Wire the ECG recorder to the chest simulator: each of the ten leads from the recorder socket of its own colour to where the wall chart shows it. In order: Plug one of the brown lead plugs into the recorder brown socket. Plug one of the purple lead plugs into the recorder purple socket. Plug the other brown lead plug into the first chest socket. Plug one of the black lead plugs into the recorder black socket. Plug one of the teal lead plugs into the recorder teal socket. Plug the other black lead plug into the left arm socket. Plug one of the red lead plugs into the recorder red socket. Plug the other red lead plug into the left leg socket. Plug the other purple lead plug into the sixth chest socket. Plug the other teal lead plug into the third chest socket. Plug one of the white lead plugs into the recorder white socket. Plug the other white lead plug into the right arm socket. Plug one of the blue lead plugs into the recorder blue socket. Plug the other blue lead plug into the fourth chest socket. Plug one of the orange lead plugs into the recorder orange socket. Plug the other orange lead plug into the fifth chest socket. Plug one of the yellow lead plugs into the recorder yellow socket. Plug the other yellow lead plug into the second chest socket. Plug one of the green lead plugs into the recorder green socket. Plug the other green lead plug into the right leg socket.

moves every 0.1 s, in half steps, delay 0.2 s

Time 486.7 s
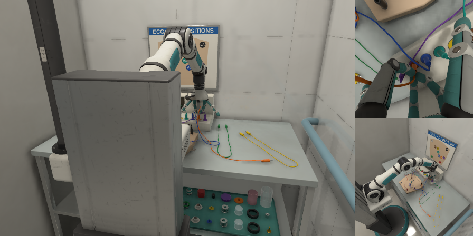C522 R526631585500600500516500599001t500492633i607465634m505508634r495506634l393465634e498525498

R500526494i494502504l506502504
R500530494l506502504
R500532494l506502504
R500530494t500516487i496501503m489485487l506502504
R500524494i494502503
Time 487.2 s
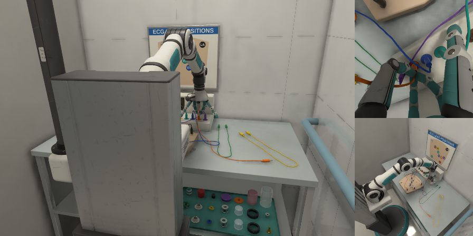C522 R526632585500600501516499599001t500492633i599468640m505508634r495506634l401468640e498525498

R500516494i495501503l502501501
R500510494i499500500
R500504494i498501501
Ri498501501l501500500
R500504494l502500501
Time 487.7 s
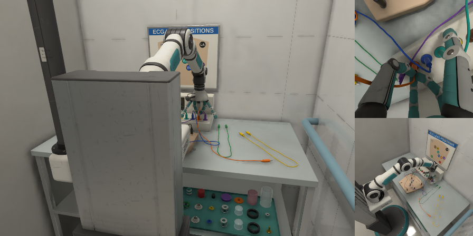C522 R526632585499600500516500599001t500492633i594469643m505508634r495506634l406470643e498525498

hold
Ri498501501l503501501
R500498497
hold
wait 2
Ri499500500m490485486l501500500
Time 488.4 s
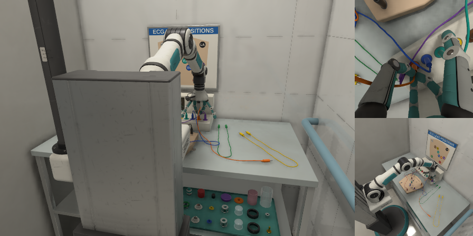C522 R526632585499600500516500599001t500492634i591471645m505508635r495506635l410471645e498525498

Rt500510490i503499498m493489490r506493491l496499498
Rt500495496i512496492m503503497r496506499l486496492
Rt500486499i513496492m509512498r490514500l483495490
Rt500481501i517494489m510513500r488517499l483494488
Rt500483502i514495490m510513500l488496490
Ri509497493m505507500r496507499
Ri504499496
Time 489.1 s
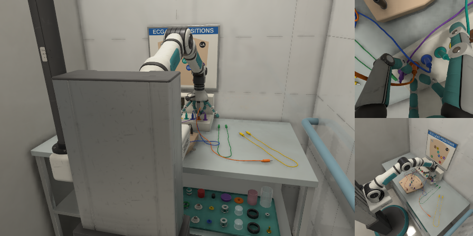C522 R526632585500600500516500599033t500475633i609465633m514520633r485520633l391465633e498524498

R501498498r500501500
R500486497i502499498
R498470496
R501440496
R505412494500502500500t500501500i502500498
